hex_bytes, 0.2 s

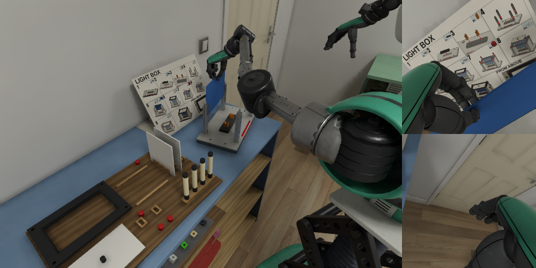R 559 302 949, 0 100 0, -48 0 88, 96, tips 15 -12 123, 21 106 124, 4 106 125, -13 107 122, -28 104 102. L 65 420 966, -4 100 1, 89 4 -45, 0, tips 15 -39 124, 23 -54 125, 6 -53 125, -10 -43 56, -22 -42 51. Base. Camera 1554, 0 60 80, 100 1 0

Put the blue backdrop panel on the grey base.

80080080080080080000080080080080080080080080080080080080080080080080380E83A800800800FFF800800800800800800800800800800800800800800800800800800
